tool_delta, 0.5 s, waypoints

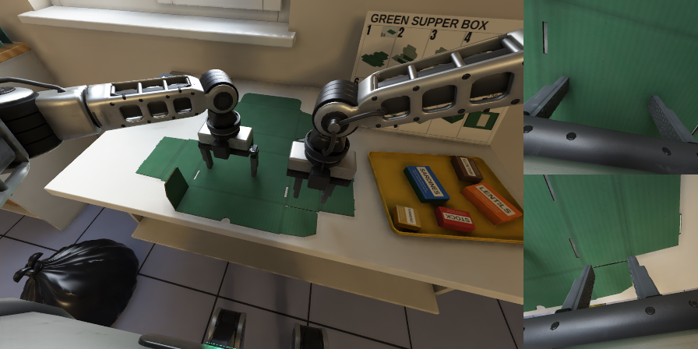R 104 379 259, 0 100 0, 97 0 -23, 47. L -78 413 365, 0 100 1, 97 0 -24, 109. Base. Camera 427, 0 77 64, 100 0 0

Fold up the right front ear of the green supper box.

R460541526499499500453 L499494518500499500501 B500500500
